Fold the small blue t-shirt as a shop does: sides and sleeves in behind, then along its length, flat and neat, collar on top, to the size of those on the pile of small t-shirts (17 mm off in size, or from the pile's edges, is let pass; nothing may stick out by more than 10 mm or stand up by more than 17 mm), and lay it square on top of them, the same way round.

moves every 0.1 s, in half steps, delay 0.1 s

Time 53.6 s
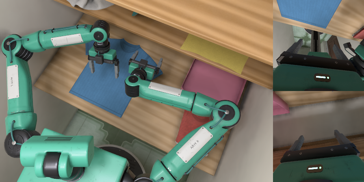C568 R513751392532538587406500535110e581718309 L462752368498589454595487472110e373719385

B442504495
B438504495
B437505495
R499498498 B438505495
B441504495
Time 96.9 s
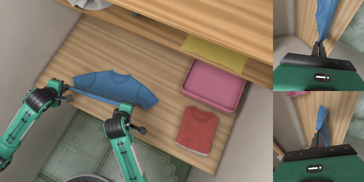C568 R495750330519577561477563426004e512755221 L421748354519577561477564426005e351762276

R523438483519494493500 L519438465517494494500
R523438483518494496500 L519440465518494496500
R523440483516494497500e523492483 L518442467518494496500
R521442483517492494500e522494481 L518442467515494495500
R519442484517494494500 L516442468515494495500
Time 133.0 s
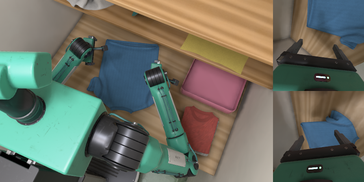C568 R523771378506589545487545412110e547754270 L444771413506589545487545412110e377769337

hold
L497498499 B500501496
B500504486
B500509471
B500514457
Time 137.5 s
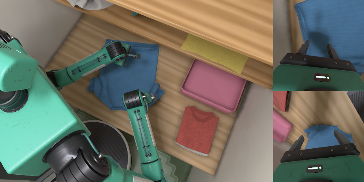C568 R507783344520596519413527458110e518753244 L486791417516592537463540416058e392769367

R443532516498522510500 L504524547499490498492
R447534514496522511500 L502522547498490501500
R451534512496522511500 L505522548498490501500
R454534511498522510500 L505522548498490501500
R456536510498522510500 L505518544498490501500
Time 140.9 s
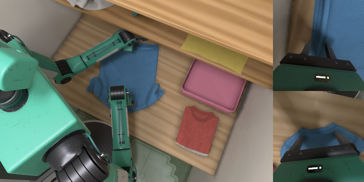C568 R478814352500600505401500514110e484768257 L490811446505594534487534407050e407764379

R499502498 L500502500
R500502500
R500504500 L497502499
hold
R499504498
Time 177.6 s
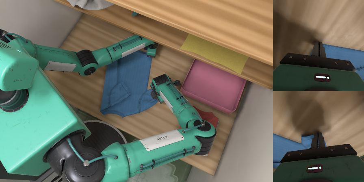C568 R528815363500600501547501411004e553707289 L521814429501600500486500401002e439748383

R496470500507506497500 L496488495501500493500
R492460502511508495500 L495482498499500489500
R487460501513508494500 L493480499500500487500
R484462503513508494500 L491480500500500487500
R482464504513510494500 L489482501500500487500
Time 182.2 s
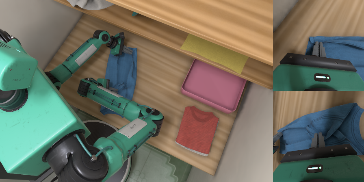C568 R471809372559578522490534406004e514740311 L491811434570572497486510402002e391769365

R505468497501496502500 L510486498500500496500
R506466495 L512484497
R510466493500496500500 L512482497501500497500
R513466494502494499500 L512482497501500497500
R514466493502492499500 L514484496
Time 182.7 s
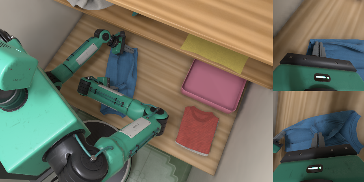C568 R472801372557578524493534406004e518737310 L493807434572570497486510402002e392769366

R516466492500492500500 L516484497
R523466492500492500500 L519484498
R526466490499492503500 L521484497
R529468491499492503500 L520486495
R529470491501490502500 L520488495
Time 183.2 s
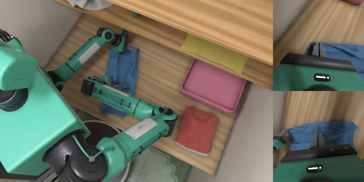C568 R479791370554579529500534406004e529730307 L499803434572569497486511402002e396768367

R531474490502490504500 L520490495
R531480490500490504500 L521494497
R532484492500490504500 L519498498
R532486492500488504500 L518498496
R532488492500490504500 L517498494499500503500
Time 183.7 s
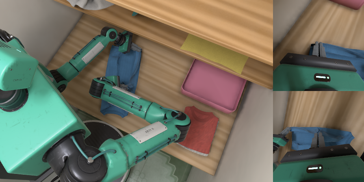C568 R487786368548581534509535407004e539723300 L504802433572569497486510402002e400768368

R531490490500490504500 L518498496500500504500
R529492491500490504500 L516500497502500504500
R525494493500492504500 L512502497502500504500
R516496497500494504500e518478487 L505500497
R504498498e508488498
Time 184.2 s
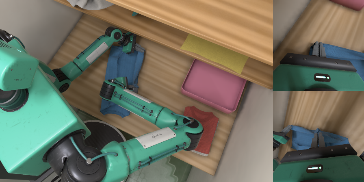C568 R495784366542583538515535407004e547716293 L509803433570572497486510402002e403767369

R497498499500500500500
R497498499
hold
hold
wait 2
R493500499501502497500 L500490500500500496500e507498497
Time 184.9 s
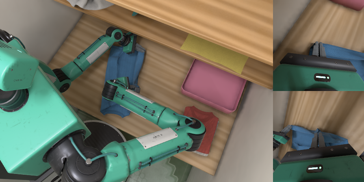C568 R496784366541583538515535407004e547716293 L509803433570572497486510402002e403767369

R488502499502504495500 L500484500499500489500
R488504497503506492500 L500482500499500487500
R488506497503506492500 L500482500499502487500
R486506498503506492500 L500482500499502487500
R486506498503506492500 L498486501498502486500
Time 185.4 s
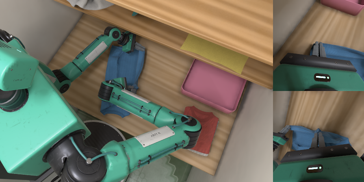C568 R493785366547580538513536408004e543720297 L509799433576565496486511402002e402767367

R486508498501506493500 L496488502498502486500
R486508498501506493500 L492488502498502486500
R486506498504506494500 L487490501499500487500
R486506498504506494500 L484490503499500487500
R488506497502504495500 L483492501499502487500
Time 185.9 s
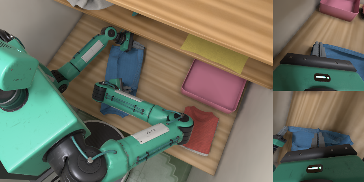C568 R489787366554576536510537408004e537725301 L507796434584555494486511402002e399768367

R490506498500504496500 L485496501499502489500
L489498501
R497500499
hold
hold
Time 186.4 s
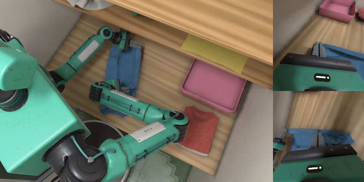C568 R488788366557574535509537408004e535726302 L504796435587549493486511402002e397768366

hold
hold
L501496497
hold
L501498497
hold
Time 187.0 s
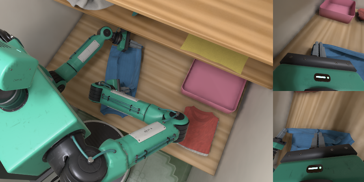C568 R488788366557574535509537408004e535726302 L505796434587549493486511402002e397768366

hold
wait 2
R492504497503500496500 L496498497499500498500
R485510496504502494500 L493500499498500496500
R481512498504504494500 L491500500498500496500
R479514499504504494500 L488500499499500494500
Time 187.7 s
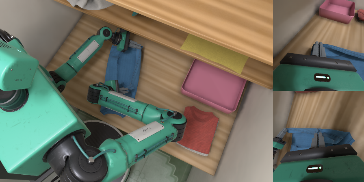C568 R486790366559572536509538408004e533728303 L504796435587548493486510402002e397768366

R478516499504506494500 L488500499499502494500
R477518498504506494500 L491502500499502494500
R477518498503506492500 L491502500
R477518498503506492500 L488502499500500496500
R479518499503506492500 L488500499500500496500
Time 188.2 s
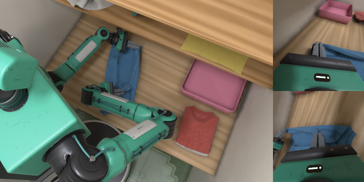C568 R479796366567566534506541409004e523735307 L501797435590543491486510402002e394769365

R479520499504506494500 L489500501
R479520499502506495500 L491502500499500498500
R481518498502506495500 L491504500
R484516499502506495500 L493502499501500497500
R486514498502504495500 L493502499501500497500
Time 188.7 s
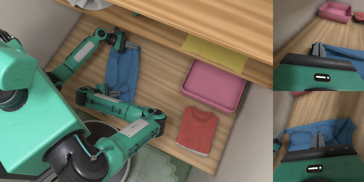C568 R474801366572562531503542409004e515740310 L499798435591541491486510402002e393769365

hold
hold
R501498497500500500500
hold
hold
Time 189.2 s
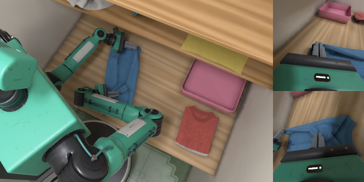C568 R473802366573561531503542410004e513741310 L498798435591541491486510401002e392769365

hold
R496498500499502498500
R494498501 L498500496
R494498501 L496500497
R494496501502502499500 L497500499
R494496501501502497500 L497500499
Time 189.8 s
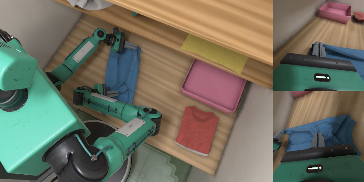C568 R472802367574560530503542409004e512741311 L498799435591541491486510401002e392769365

R494496501 L495500498502500499510
R494498501
R493498499500500500510 L496498497500500500510
R493498499500500500509 L497500499
R494496501500500500515 L496500500500500500506
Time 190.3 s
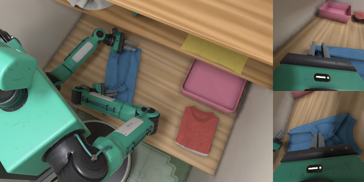C568 R470801367575559530503542409014e509742312 L497799435591540491486510402022e392769365

R494496501
R494498501500500500515 L496498497
R494498501 L496498497
R494498501 L496498497
hold
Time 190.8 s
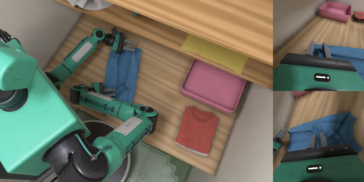C568 R469801368575559529503542409029e508742313 L496799436591540491486510402028e391769365

L499498498
L499498498
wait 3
R504494498497504508497 L501496497502500508497
R508490498493506514500 L505494497504500518500e509498505
R512490497491510518500 L507492497504498522500
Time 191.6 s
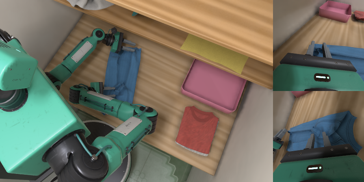C568 R469800368573563527499540408026e509742312 L496799436589544492486510402025e391769365

R512490497491512519497e523492492 L509494496504498522500
R513490499491512522500e522494490 L507494497505498524500
R513490499491514522500 L507494497504498527496
R514494496491514524500 L509496496504498527500
R516494497494516525497 L509498496505498529500
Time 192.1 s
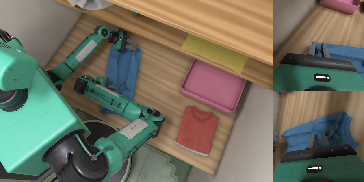C568 R472798368561578513482530406023e515741308 L498798435577564495485510402021e395768368

R518496496494516525500 L510496498505496529500
R514498498496516524500 L510496498506496526496
R516500497498518523500 L509500496506498526500
R516500497498518523496 L507500497504498527500
R515502495499516522500 L508500498504498527500
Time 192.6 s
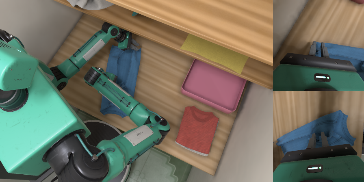C568 R477798368543590500461519410015e519743301 L501798435558582500485511402017e401767373

R514504496501516522500 L508500498506498526497
R514504498501516522500 L507502497505496524500
R514504498502516519497 L507504497504496522500
R514506496503514516500 L507502497502498519500
R511506495502512514500 L505502497501500517500
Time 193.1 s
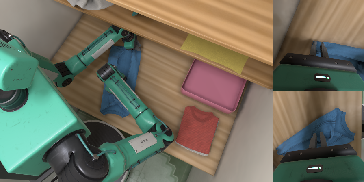C568 R481800368524597496445510417013e522744293 L503800435538592505486511402014e409764377

R505502497502508508500 L503500496502500510500
R502500499 L499500498502500504497
R499500498500500500500
hold
R499498498
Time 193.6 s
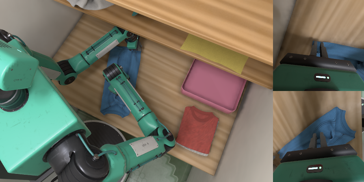C568 R482800367518598496441507420013e523745291 L504800435532595505485511402011e411763378

hold
hold
R499504498 L499502498500498500500
R498510496 L500506500
R498514496 L500510500
R496514497 L500510500501500502500
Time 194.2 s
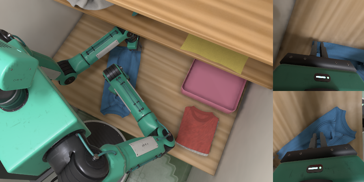C568 R482802367518598496441507420013e522745291 L504801435532595506486510402011e411763378

R496514497 L497510499
R497514499 L498510501501500502500
R497516499 L496512500
R496516500 L491510500499500503500
R496518500 L487508500
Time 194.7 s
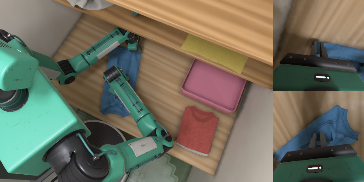C568 R482807367518598496441507420013e521747290 L503805435530595506486510402011e411763378

R495518503 L486504502501500502500
R494514505 L485502501
R493508508 L483500501
R489504510 L483500501e495502494
R484500512 L482500500
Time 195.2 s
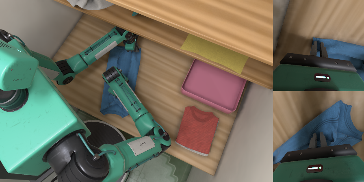C568 R480811369518598496441507420013e518748292 L499806436529596506486510402011e408764378

R484498514 L482498500
R486498513 L481498502
R486496513 L481500502
R486494513 L482500500
R485492511 L482500500
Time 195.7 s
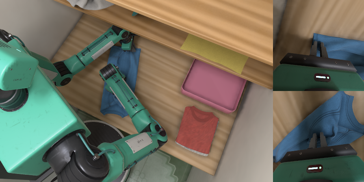C568 R476810373518598495441507420013e515748297 L494807437529596506486510402011e405765377

R487494510 L483502501
R487496510 L485502501
R486498513 L487504500
R487500510 L487506500
R489502510 L487506500
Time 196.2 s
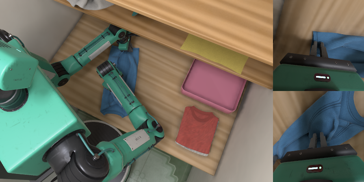C568 R473810377518598495441507420013e512748300 L490808437529596506486510402011e401766377

R489502510 L489506501
R489502510 L491506500
R490504507 L491506500
R492502506 L493506499
R495500503
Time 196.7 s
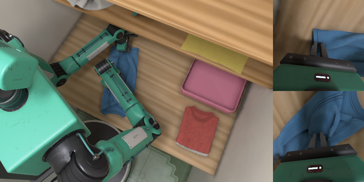C568 R470811380518598495441507420013e509748303 L488810438529596506486510402011e399766376

L498500496
hold
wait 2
R499490498498498501500 L502502499
R499480498498496501500 L506504499
R502474499501496502500 L508502498501498502500
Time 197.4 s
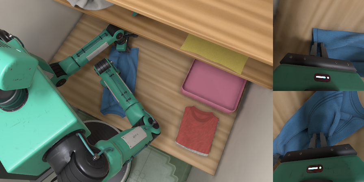C568 R470810380518598495442506419013e509747304 L488811438529596506486510402011e400766376

R504474498501496502500 L508500498
R505474497500492500500 L510500498501500502500
R505474497502490499500 L510498498
R508472498504488503500 L511498499501500502500
R513472499502486504500 L508498498
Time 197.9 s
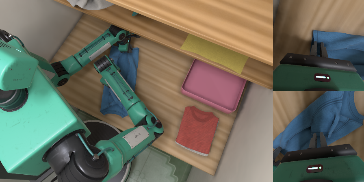C568 R471803380517598497448507415013e513745303 L491812438527596506486510402011e402765377

R517474499501486502500e529480500 L508498498502500504500
R515474499502486504500 L509496500
R515474499502486504500 L508484498500500504500
R514474498501488502500 L505474497501498506500
R513474499501488502500 L503468496502498508500
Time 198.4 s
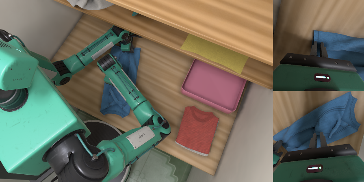C568 R475796380514599501459507409013e520741302 L493810438524597507486510402011e406764379

R513476500501488502500 L499468498502500508500
R516478501501488502500 L499468498502500508500
R516480501501488502500 L498470496501500506500
R513482500501490502500 L499468494501500506500
R511484499501492502500 L499470494
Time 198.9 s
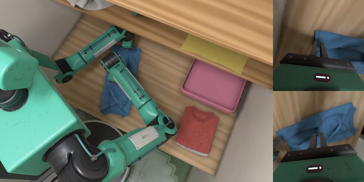C568 R479791381513599503469507405013e524738302 L493803438518598508486510402011e408763380

R506490499 L498480496502498504500
R502496499500498500500
L499498498500500500500
hold
B500500501
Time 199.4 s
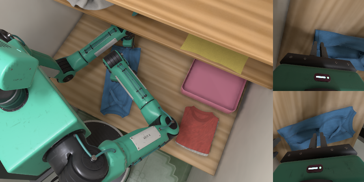C568 R481789381512599503473507404013e526736302 L493799438515598509486511402011e409763381

B500497508
B501492520
B502487534
B503482547
B504478558
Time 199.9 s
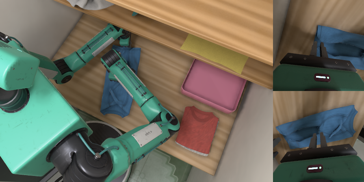C568 R478789383512599504478507403013e528736306 L487799440515598509492511401011e406763379

B505475566
B505474571
B505473572
B505474571
B505475566
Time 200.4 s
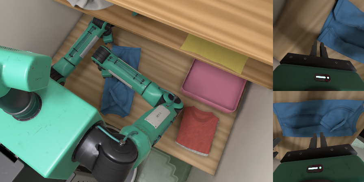C568 R464789389510599507505507400013e533736331 L457799446512598513519511402011e395763364

B504478558
B503482547
B502488534
B501493520
hold
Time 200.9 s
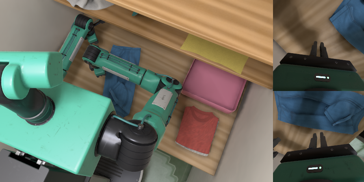C568 R454789391509599509523507403013e532736344 L437799446509598515537511408011e392763355

hold
hold
R517504503499504503500 L512498497498506501503
R535508508499508503503 L522498494498510501504
R546512514500510504500 L531500494498512501500
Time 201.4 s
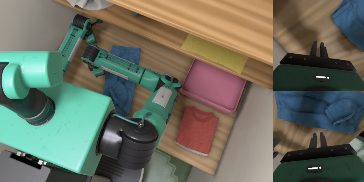C568 R456790392508599508522506403013e535737343 L438799446509599514534510407015e392763356

R551514518498510505500 L534502493496514502500
R558516524498508505500 L539502493496514502500
R561518531499508503503 L541500494498512501503
R562518537499510503500 L540502492498512501500
R562518542498510505500 L540504492498512501500
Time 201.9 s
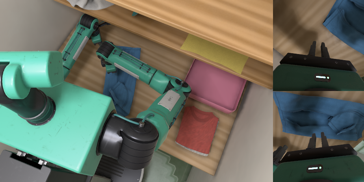C568 R471794399505600506513505401019e544735339 L448800445509599510523508403018e397761359

R560520547498508505500 L540504492498512501500
R557520551500508504503 L539506493498514501503
R552518553500510504500 L535506495496514502500
R548518555499510503500 L532506494496512502500
R540516556499508503500 L528506493498512501500
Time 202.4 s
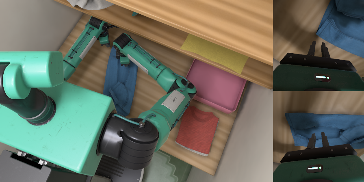C568 R487800413501600504504504400022e546733340 L459802443509599506511505401021e403758363

R535514554500508504500 L523508493498512501503
R531514552500510504500 L520508495498512501500
R527512549500510504504 L517508494498512501500
R523510544499510503500 L515506495498514501500
R518508538499510503500 L511506495496514502503
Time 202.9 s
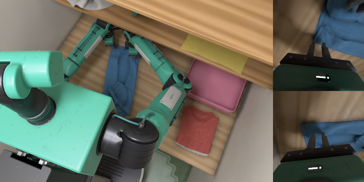C568 R496805428497600502495502400026e540731346 L465805442508600503499503400024e405756365

R510508531500508504500 L507506497496512502500
R508506527500508504503 L505508496498512501500
R508502521499508503500 L503506496498512501500
R504502514501508502500 L501504497498510501503
R502502510 L501502497
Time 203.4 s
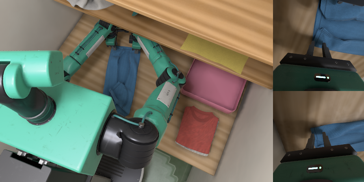C568 R498807436493600501487500401029e534729350 L467807442507600500487501401030e406755368

R503502505 L501502497
R501498502500500500500
hold
hold
R499498498
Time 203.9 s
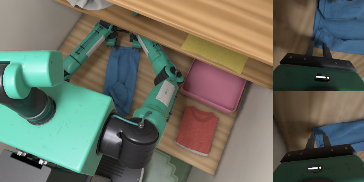C568 R499808437493600501486500401029e533729351 L467808442507600499486500401030e406755368

hold
hold
L496498497
R496496497
L497498499
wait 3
